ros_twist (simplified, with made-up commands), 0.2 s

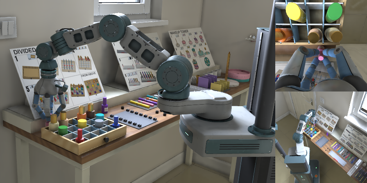R 675 -157 70, 0 0 -100, 100 -1 0, 21, tips 0 -20 157, 21 0 157, 0 20 158, -20 0 157. Base. Camera 512 1222 589, -13 -95 -29, -99 12 5

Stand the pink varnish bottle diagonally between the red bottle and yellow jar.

twist: {linear: {x: 0.000, y: 0.000, z: 0.000}, angular: {x: 0.00, y: 0.00, z: 0.00}}
gripper: {position: 0.013}
thumb: {thumb_x: 0.000, thumb_y: 0.012, thumb_z: 0.000}
index: {index_x: -0.012, index_y: 0.000, index_z: 0.000}
middle: {middle_x: 0.000, middle_y: -0.015, middle_z: 0.000}
ring: {ring_x: 0.010, ring_y: 0.000, ring_z: 0.000}
cmd_vel: {linear: {x: 0.000, y: 0.000}, angular: {z: 0.00}}
